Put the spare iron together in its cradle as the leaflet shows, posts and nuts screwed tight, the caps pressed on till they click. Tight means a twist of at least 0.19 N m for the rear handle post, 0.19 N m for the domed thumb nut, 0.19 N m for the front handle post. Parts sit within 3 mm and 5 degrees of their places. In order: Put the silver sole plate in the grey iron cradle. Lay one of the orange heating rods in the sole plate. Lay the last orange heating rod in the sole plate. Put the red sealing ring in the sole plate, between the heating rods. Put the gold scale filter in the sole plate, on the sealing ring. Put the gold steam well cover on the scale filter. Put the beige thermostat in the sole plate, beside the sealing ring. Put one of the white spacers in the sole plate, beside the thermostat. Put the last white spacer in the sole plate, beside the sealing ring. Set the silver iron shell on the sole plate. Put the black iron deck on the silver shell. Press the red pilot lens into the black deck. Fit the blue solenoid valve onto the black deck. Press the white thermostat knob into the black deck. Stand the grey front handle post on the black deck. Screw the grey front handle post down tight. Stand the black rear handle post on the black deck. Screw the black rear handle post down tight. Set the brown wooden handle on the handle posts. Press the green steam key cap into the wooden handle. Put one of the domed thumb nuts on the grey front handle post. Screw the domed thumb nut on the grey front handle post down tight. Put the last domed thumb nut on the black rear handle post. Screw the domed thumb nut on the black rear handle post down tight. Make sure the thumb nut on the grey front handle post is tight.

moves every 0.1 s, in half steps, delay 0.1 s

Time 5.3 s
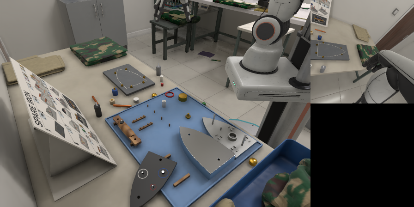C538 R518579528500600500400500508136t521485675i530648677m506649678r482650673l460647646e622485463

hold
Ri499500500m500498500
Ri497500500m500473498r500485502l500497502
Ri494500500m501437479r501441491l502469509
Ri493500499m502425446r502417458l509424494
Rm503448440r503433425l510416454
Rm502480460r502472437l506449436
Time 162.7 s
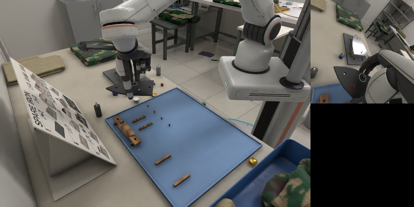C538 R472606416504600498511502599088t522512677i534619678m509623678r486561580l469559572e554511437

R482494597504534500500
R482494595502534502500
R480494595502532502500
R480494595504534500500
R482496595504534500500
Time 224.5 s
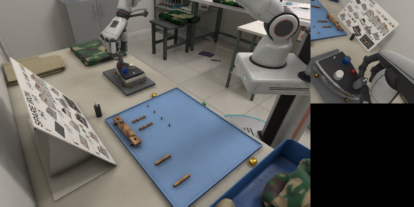C538 R449617491501600500444500417003t513549654i535583656m509564599r486559587l469558579e560528498

Rt510505497i494495497
Rt510506497i495494497
Rt509506497
Rt505499500i498501500
Rt503497500i499503500
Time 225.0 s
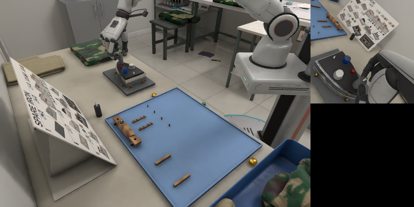C538 R448617491501600500444500417008t523545654i526585656m509564599r486559587l469558579e560528498

Rt502495500i499505500
Rt499497499i500503499
Rt493499500i506501500
Rt486503500i512497500
Rt485506500i514495500
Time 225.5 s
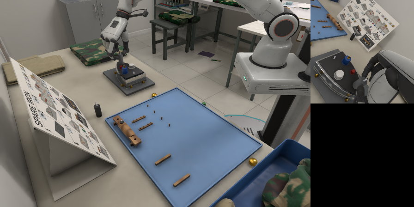C538 R449617491501600500444500417015t520541654i529590656m509564599r486559587l469558579e560528498

Rt490506500i509494500
Rt498507499i502493499
Rt504508499i496492498
Rt506509498i494492497
Rt506505499
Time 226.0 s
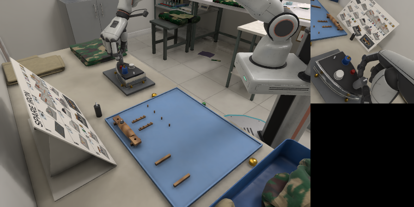C538 R449617491501600500444500417000t510551654i539581656m509564599r486559587l469558579e560528498

Rt507504499i496495498
Rt508503498i496495497
Rt509504498i495496497
R502500500t510504497i494496496
Rt510505497i493496497
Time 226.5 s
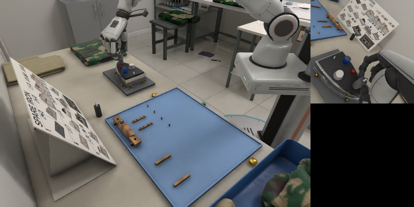C538 R448617491501600500444500417004t515548654i534583656m509564599r486559587l469558579e560528498

Rt510505497i494495497
Rt509506497i496494497
Rt507507497
Rt503499500i498502500
Rt502496500i499505500
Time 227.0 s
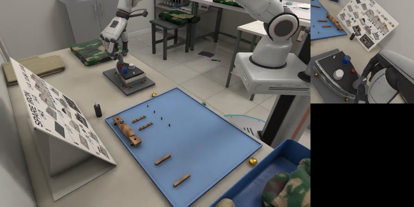C538 R448617491501600500444500417008t524545654i526585656m509564599r486559587l469558579e560528498

Rt501495500i499505500
Rt496497500i504503500
Rt489501500i510499500
Rt485505500i514495500
Rt487506500i512494500
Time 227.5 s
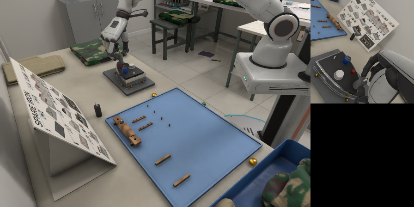C538 R449617491501600500444500417014t517542654i533590656m509564599r486559587l469558579e560528498

Rt495507499i505493499
Rt502508499i498492499
Rt506509498i494491497
Rt506506499i495494498
Rt506505499
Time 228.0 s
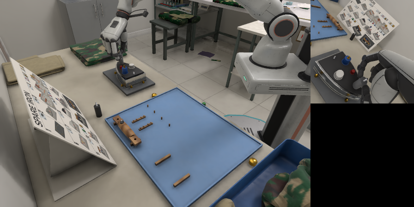C538 R449617491501600500444500417000t510551654i538581656m509564599r486559587l469558579e560528498

Rt507504498i496495497
Rt508503498i494496497
Rt509503498i493496497
Rt510504498i493496497
Rt510505497i494495497
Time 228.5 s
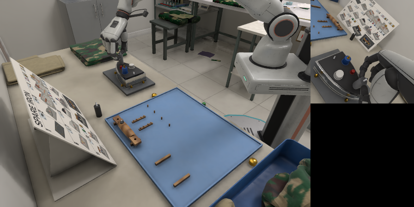C538 R448617491501600500444500417006t516547655i532584656m509564599r486559587l469558579e560528498

Rt510506497
Rt508507497i498494497
Rt504500500i498501500
Rt503497500i499504500
Rt502496500i499505500
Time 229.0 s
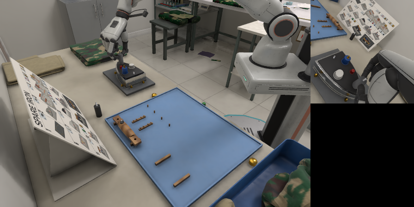C538 R448617491501600500444500417010t524544655i525586656m509564599r486559587l469558579e560528498

Rt498497499i502503499
Rt491499499i508501499
Rt486503500i513497500
Rt485506500i513494500
Rt491507500i507493500
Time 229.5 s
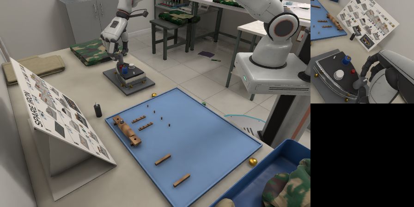C538 R449617491501600500444500417012t514543654i536588656m509564599r486559587l469558579e560528498

Rt499507499i500493499
Rt505509499i495492498
Rt507508498i495492497
Rt506505499i496494498
Rt507504498i496495497
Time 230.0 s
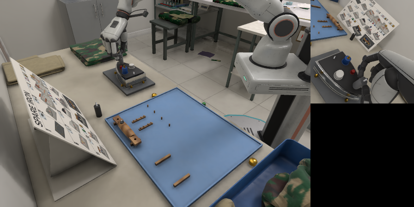C538 R449617491501600500444500417000t510551654i538581656m509564599r486559587l469558579e560528498

Rt508503498i495496497
Rt509503498i494496497
Rt510504498i494496497
Rt510505497i494495497
Rt510506497i495495497
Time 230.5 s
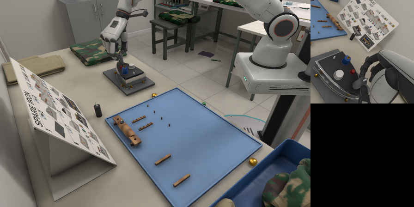C538 R448617491501600500444500417006t517547654i531584656m509564599r486559587l469558579e560528498

Rt509506497i496494497
hold
Rt504498500i499502500
Rt502495500i499505500
Rt500496500i500505500
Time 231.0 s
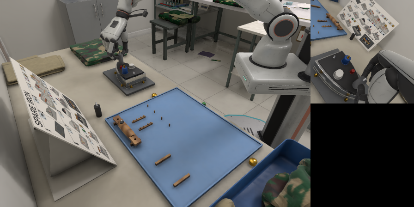C538 R448617491501600500444500417010t525544654i525587656m509564599r486559587l469558579e560528498

Rt494498500i505502500
Rt488502500i512498500
Rt485505500i514495500
Rt489507499i510494499
Rt496507499i503494499
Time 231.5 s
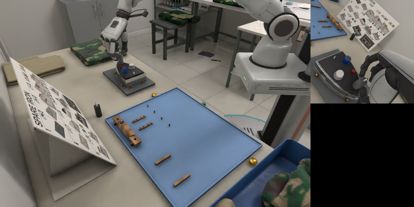C538 R449617491501600500444500417009t511544654i539587656m509564599r486559587l469558579e560528498

Rt503508499i497492498
Rt506509499i495491498
Rt506505499i495494498
Rt507504499
Rt507504498i495496497
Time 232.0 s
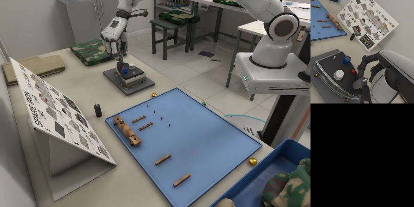C538 R449617491501600500444500417001t511550654i538581656m509564599r486559587l469558579e560528498

Rt509504498i495496497
Rt509504497i494496497
Rt510504497i494496497
Rt510505497i494495497
Rt509506497i495495497
